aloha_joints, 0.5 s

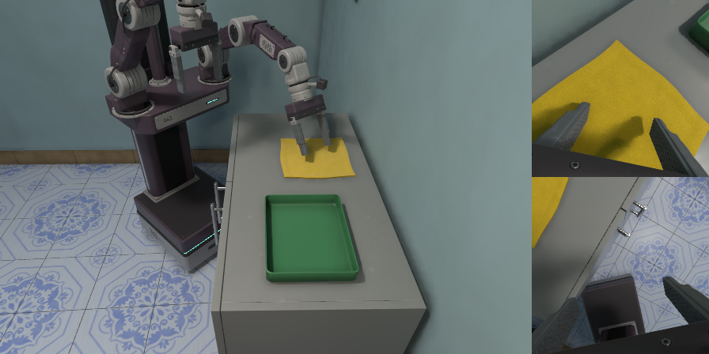R joints -5 27 43 0 110 5, 444 -152 1042, 0 0 -100, 0 -100 0, 110. L joints -11 54 47 0 48 0, 686 66 841, 49 -9 -86, -19 -98 0, 80. Torso joints 480. Camera 1194 -671 1421, -55 56 -62, 72 70 0
[-0.192, 0.951, 0.824, -0.004, 0.839, 0.008, 0.73, -0.092, 0.470, 0.750, 0.000, 1.921, 0.091, 1.00, 0.480]

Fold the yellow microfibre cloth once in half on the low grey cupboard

[-0.192, 0.957, 0.856, -0.004, 0.800, 0.007, 0.73, -0.092, 0.470, 0.751, 0.000, 1.921, 0.091, 1.00, 0.480]
